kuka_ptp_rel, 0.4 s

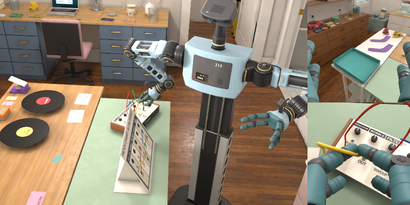R joints -41 81 -77 124 139 96 88, -4 -459 198, 35 -65 -68, -88 -48 0, 0, tips 19 -8 131, 19 5 129, -19 24 109, -19 -24 109. L joints 74 99 -67 120 -61 15 -114, 544 329 631, 88 -45 -15, -45 -89 0, 112, tips 19 66 131, 19 -66 131, -19 -66 131, -19 66 131. Torso joints 933. Base. Camera 1577 447 1374, -75 -39 -54, -47 88 2

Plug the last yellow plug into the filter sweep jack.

R: PTP_REL {A1 -1.88, A2 2.57, A3 -1.67, A4 3.81, A5 -2.60, A6 0.70, A7 0.58}
L: PTP_REL {A1 0.02, A2 0.01, A3 -0.03, A4 -0.01, A5 0.06, A6 0.00, A7 -0.06}
